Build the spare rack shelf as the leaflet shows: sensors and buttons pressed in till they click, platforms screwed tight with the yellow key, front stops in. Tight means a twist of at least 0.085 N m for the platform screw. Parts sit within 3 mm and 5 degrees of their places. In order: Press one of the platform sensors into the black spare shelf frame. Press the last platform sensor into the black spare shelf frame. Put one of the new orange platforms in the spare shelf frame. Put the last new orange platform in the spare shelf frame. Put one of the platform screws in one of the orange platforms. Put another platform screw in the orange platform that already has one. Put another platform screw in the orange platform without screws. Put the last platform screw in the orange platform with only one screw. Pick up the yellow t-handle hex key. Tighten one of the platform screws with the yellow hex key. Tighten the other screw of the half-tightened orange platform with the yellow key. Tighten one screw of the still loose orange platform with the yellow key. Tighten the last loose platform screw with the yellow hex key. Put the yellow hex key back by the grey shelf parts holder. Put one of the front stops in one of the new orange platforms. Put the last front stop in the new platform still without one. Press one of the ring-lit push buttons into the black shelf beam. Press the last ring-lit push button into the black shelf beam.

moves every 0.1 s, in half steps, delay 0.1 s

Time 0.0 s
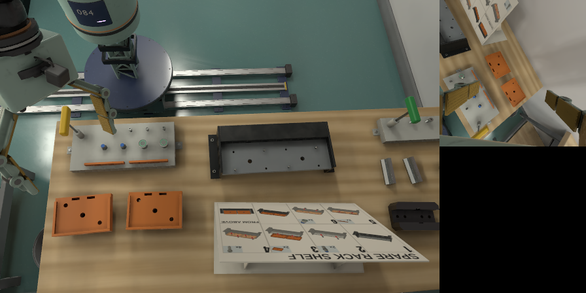C571 R434645294511588453444467424176e407487415

hold
R500496500
R500488500e500486500
R500474500e500472498
R500460500e500460498
R500450500e499454504
R500444500e499452508
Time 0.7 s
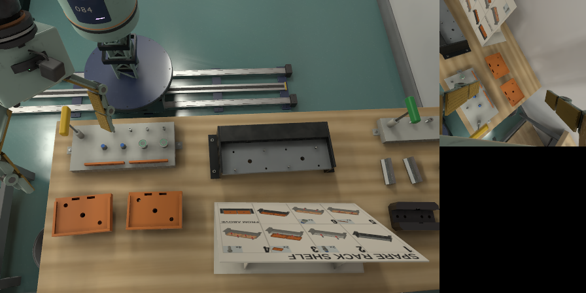C571 R434640294511588453444467424176e407482415

R500450500e499454504
R500456500e500456500
R500458500e500456498
R500456500e500456500
R500456500e500456500
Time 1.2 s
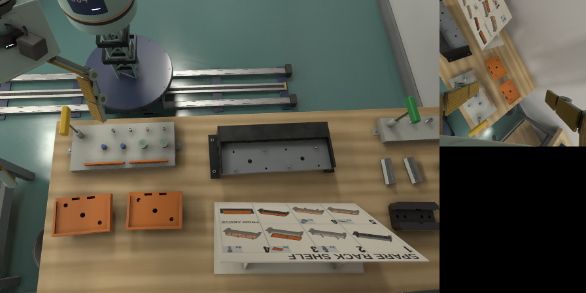C571 R434627294511588453444467424176e406471416

R500458500e500456500
R500458500e500456498
R500456500e500456500
R500456500e500456500
R500456500e500456500
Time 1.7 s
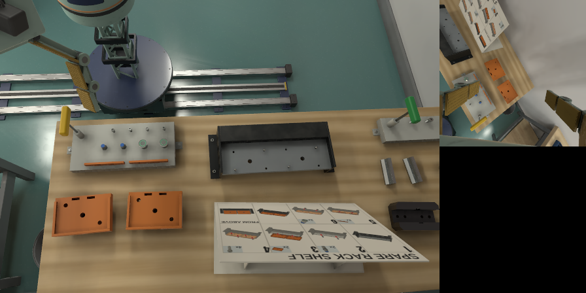C571 R434616294511588453444467424176e406459416

R500458500e500456498
R500466500e501458494
R500478500e501468492
hold
hold
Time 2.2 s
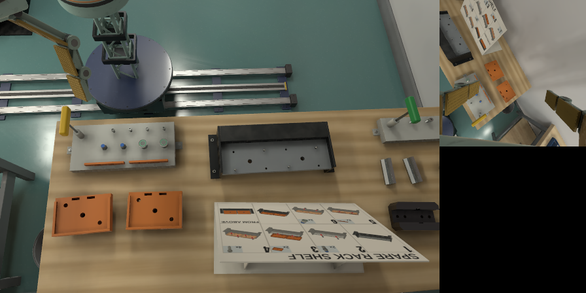C571 R434606294511588453444467424176e407449415

hold
hold
hold
B500501500
B500505500
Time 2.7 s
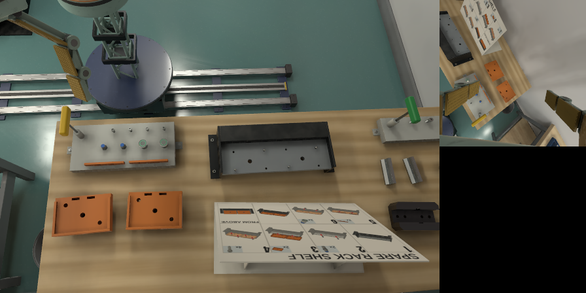C571 R434606294511588453444467424176e407449415

B500513500
B500522500
B500530500
B500538500
B500545500
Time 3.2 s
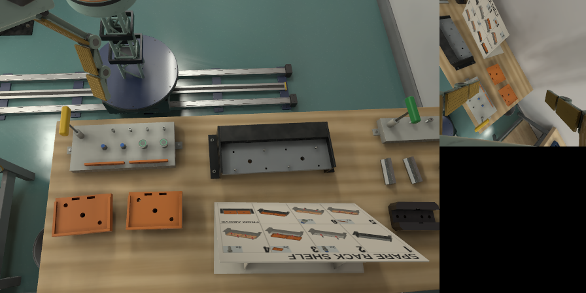C571 R444606294511588453444467424176e414449415

B500552500
B500557500
B500562500
B500566500
B500568500
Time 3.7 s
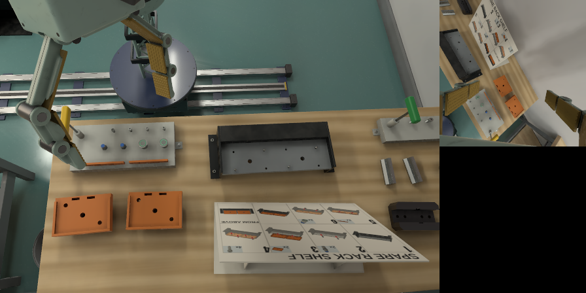C571 R472606296511588453444467424176e441449417

B500570500
B500571500
B500571500
B500569500
B500566500
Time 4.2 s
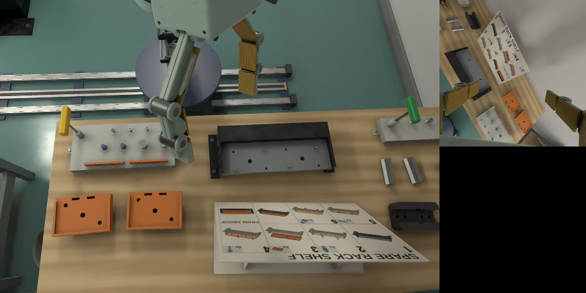C571 R508606299511588453444466424176e477449420

B500563500
B500559500
B500553500
B500546500
B500540500
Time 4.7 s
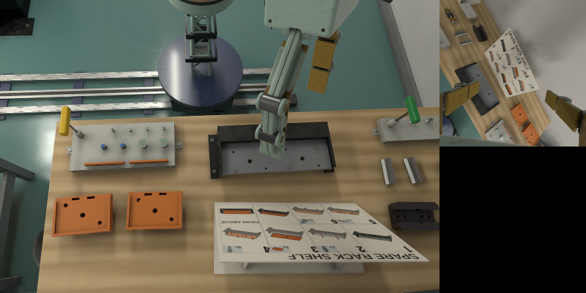C571 R539606301510588453444466424176e509449422

B500533500
B500525500
B500516500
hold
hold
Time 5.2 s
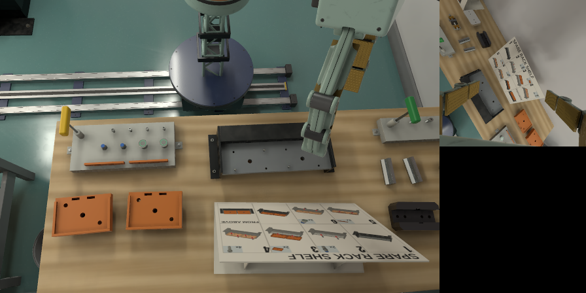C571 R552606302510588453444466424176e524449423

hold
hold
hold
hold
R481510503497488508494
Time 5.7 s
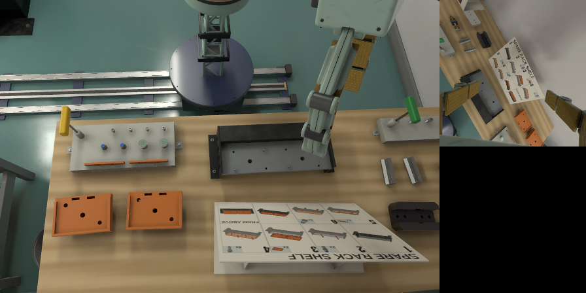C571 R552606302511588453444467424176e524449423

R460524508491476517482
R435540513491468521500
R417550518493468523472
R404556519492468527500
R400556520492466529484
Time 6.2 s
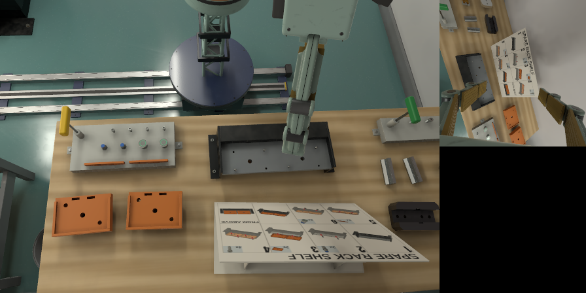C571 R538615304508586450469454417144e521449420

R396556521494462529500
R388558518493460531483
R388558518493460531500
R394556519493460533482
R394556519493460533500
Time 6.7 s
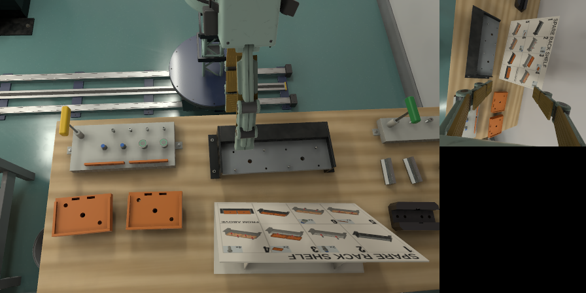C571 R513630310505584446513446417115e510454411

R396558517491460535482
R398558518491460535500
R400558520491462535483
R398558520491462533500
R398560520491464533482
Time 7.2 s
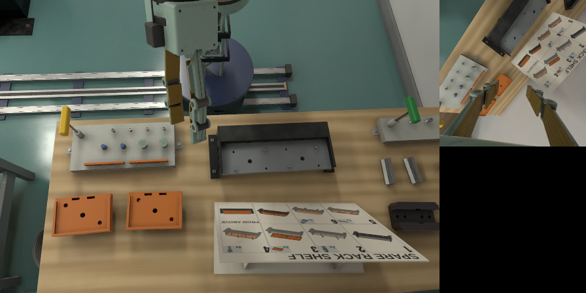C571 R487645315503580440557449435078e493462398

R400560520489466533500
R402558520489466533486
R402560520489468533500
R402562518489470531487
R404566521488472531500
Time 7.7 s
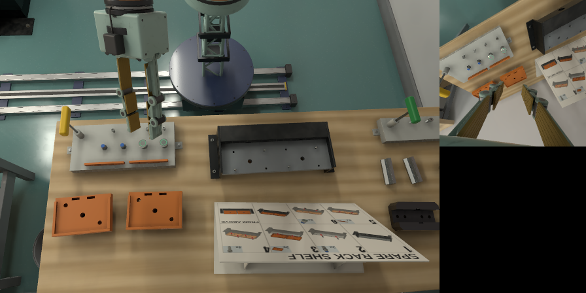C571 R462660320502575434586465463052e467478387

R406568519488474529484
R417576516488476529500
R433582515488476527500
R460586510488476525500
R481584503489476523500
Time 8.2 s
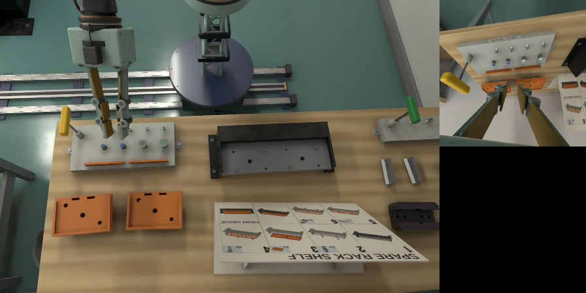C571 R441679324502568427598485489030e437501379

R498570500491478521500
R500550500491480517500
R502526502492488511500
R502512500495494505500
hold
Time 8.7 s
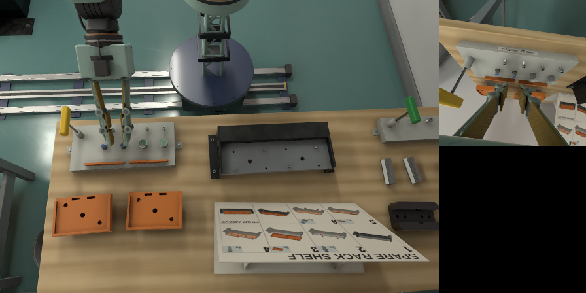C571 R440693324505562422600500506030e423523372

R500500500
hold
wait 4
R500512500
R500522500
R498530500
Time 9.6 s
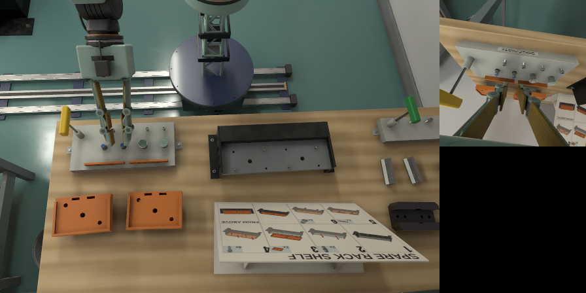C571 R440694324505562422600500507030e422525372

R498526500
R500524502
R502520502502500500500
R500514502
R500506500
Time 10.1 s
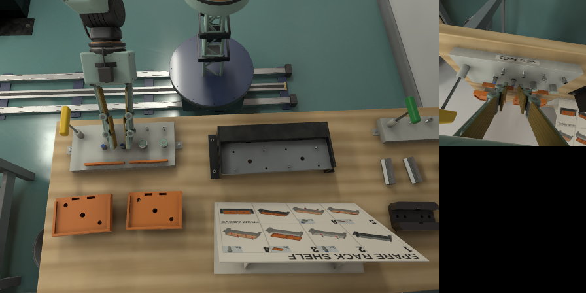C571 R440700324505562422600500507030e420532369

R500504500
R500502498500500500470
hold
hold
hold
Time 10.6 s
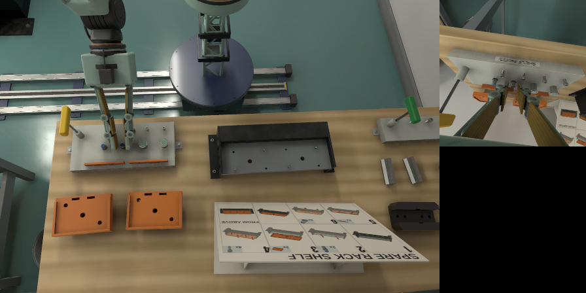C571 R440701324505563422600500507020e420533369

hold
hold
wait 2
R500482500
R500464500
R500450502
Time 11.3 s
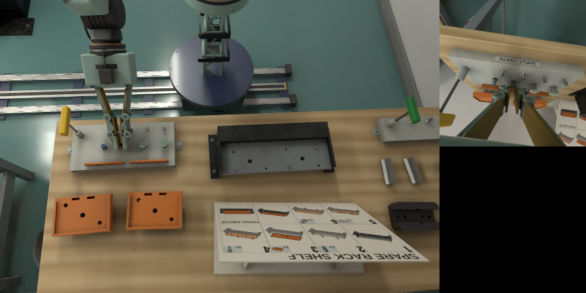C571 R440700324505562422600500507010e420532369

R502444500502500500500
R514430498506500501500
R535420497508500501500
R567434496510500501500
R596458492508500501500
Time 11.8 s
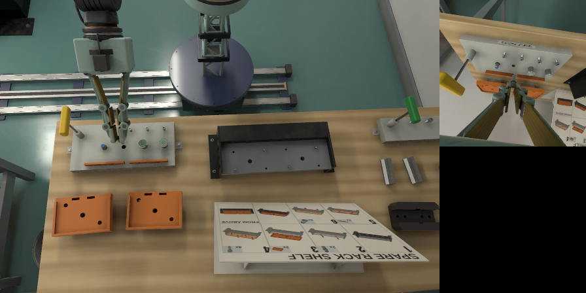C571 R443684324505565424600500507010e429512375

R615480490508500501500
R619490489506500501500
R619496491506500499500
R617500491
R617500491504498501500
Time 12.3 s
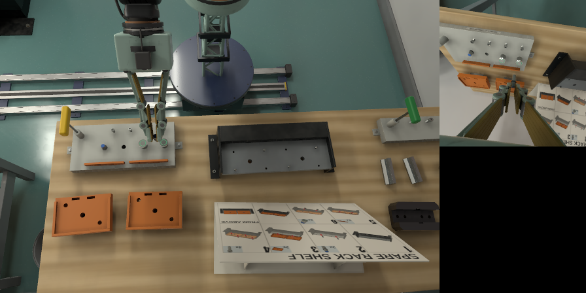C571 R470678322505570429600500506010e460502366

R617498491506498501500
R617500491508500501500
R616498492506500501500
R616500493
R615500490498500500500
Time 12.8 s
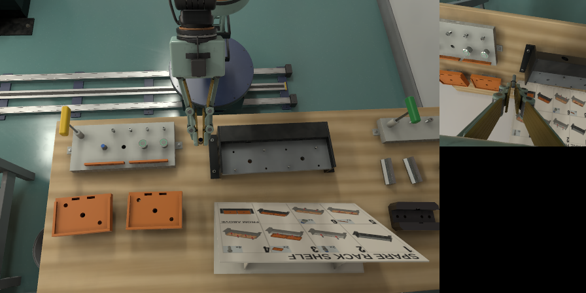C571 R500678320504573432600500507010e494499360

R617500491496498499500
R617500491492498499500
R616500493492500499500
R616500493492500499500
R617500491492500499500
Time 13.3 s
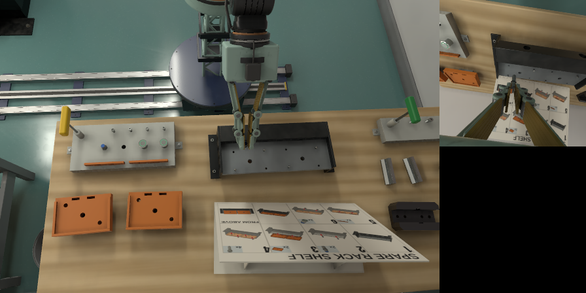C571 R530678318505571429600500507010e528502358

R617500491
R617502491494498499500
R614506492494498501500
R606512493490500501500
R592522495490500499500
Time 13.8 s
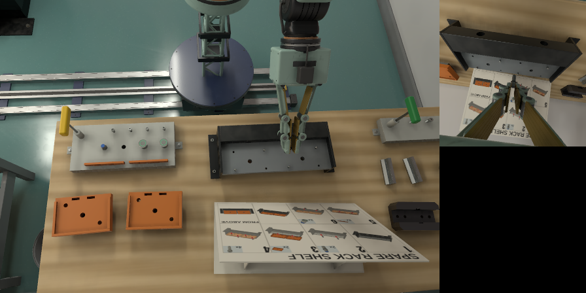C571 R559678316505567426600500507010e560505365

R555528496492500499500
R518534499
R500526500498498498500
R496514499498498498500
R498504500
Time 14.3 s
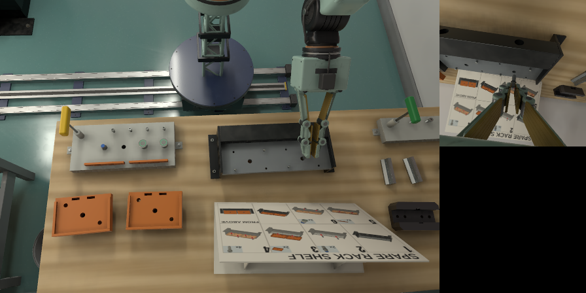C571 R572685315505563423600500507010e576515365

hold
R500502500
hold
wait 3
R500502500
R498506502
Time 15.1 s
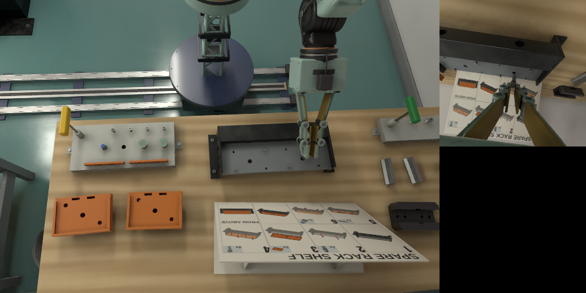C571 R572686315506563422600500507010e576516364

R498510502
R498512502
R498512500
R500512500
R500512500
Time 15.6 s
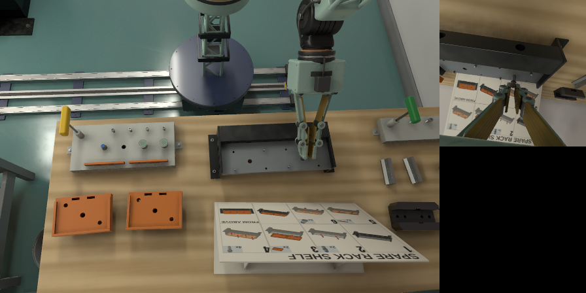C571 R571688315506562422600500507010e576519363

R500516500
R500520500
R500520502
R500500500502500500500
R500500502
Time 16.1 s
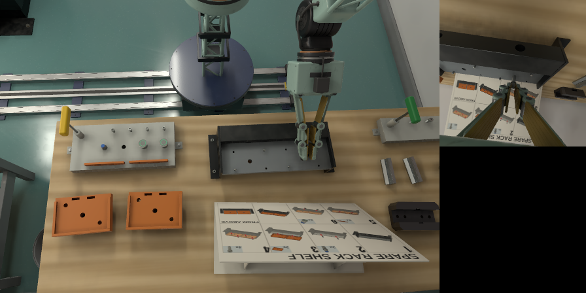C571 R571689315506561421600500507010e577522362

hold
hold
hold
hold
R500496502502500500500
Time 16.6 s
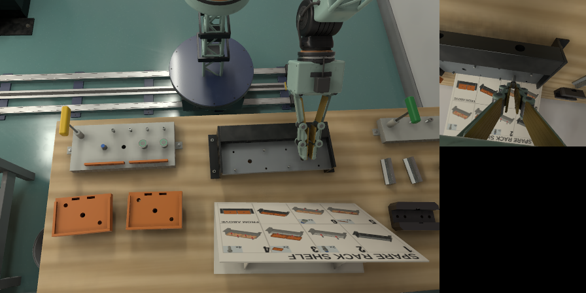C571 R571689315506562422600500507010e576520362

R498492502
R500492500
R500496498
hold
hold
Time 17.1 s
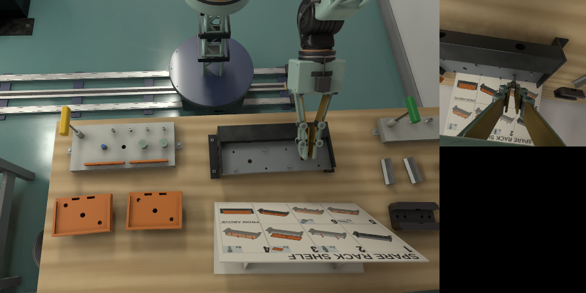C571 R571688315506563422600500507010e576518363

hold
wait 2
R500500502488500500500
R501500504476500501500
R501500504476500501500
hold
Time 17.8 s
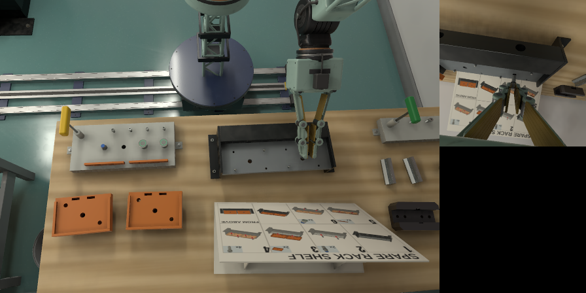C571 R571688316506556418600500507010e578523361

R500502502
hold
hold
hold
hold
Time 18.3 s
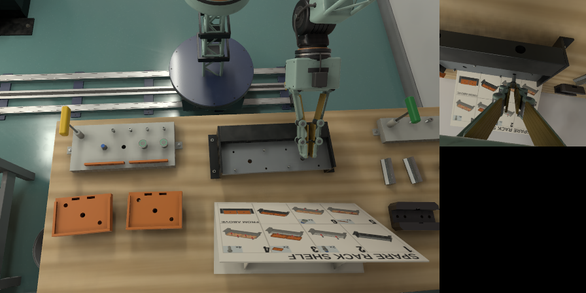C571 R571688316506553415600501507010e582529360

hold
R500502498
R500504498
R500508498
R500510500
R500512500
R500512500
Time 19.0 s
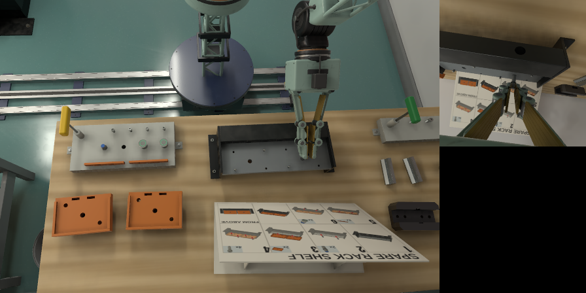C571 R571689315505553415600501507010e582531359

R500510500
R500510500
R500512500
R500512500
R500512500
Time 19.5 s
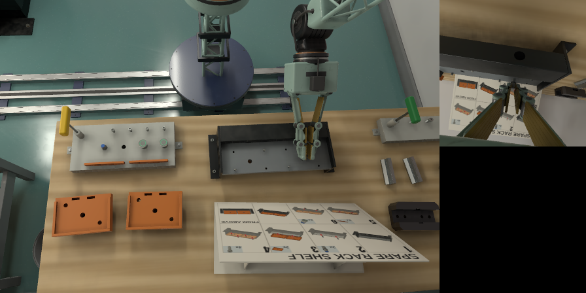C571 R571692315506553415600501507010e583534358

R500510500
R500512500
R500512500
hold
hold
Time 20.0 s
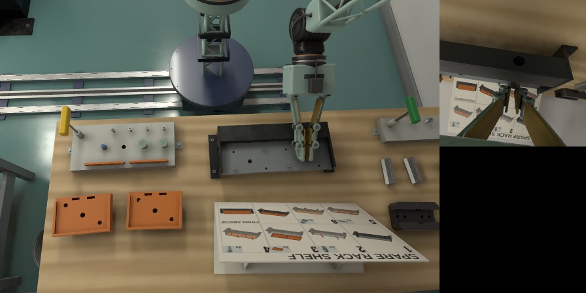C571 R571695315506552415600501507010e584538357

R500504500502500500514
R500502500502500500519
hold
hold
hold
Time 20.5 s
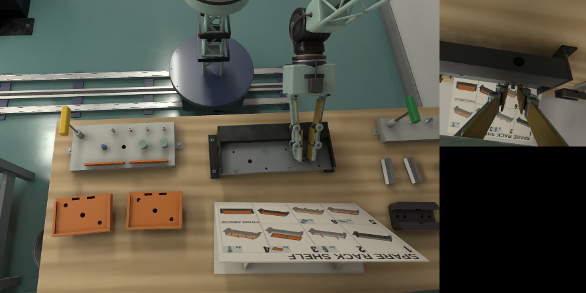C571 R571695316506553415600501507030e583537357

R500496500
R500488500
R500476500
R500464500
R496460499504500501500
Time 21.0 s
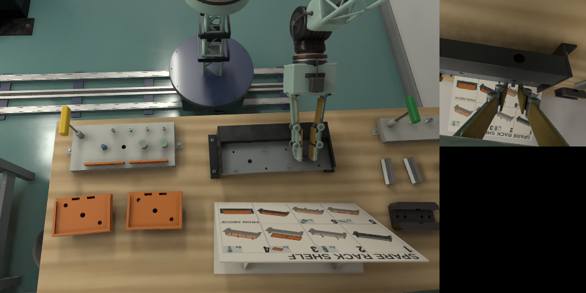C571 R571692315506553415600501507030e583534358

R473466502510500501500
R443476504514500500500
R412486506516500500500
R392492505514500500500
R384496508512500500500
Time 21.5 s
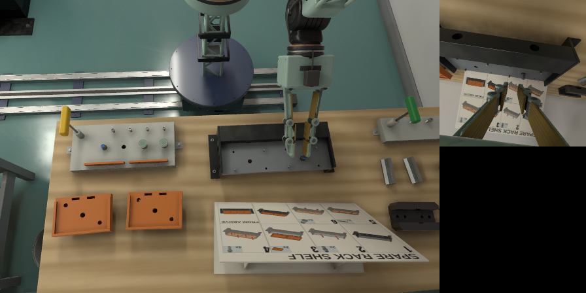C571 R561685316505559420600501507030e569520359

R382498505510498499500
R382500507510498499500
R382500507510500499500
R384500506510500499500
R384500507512500500500
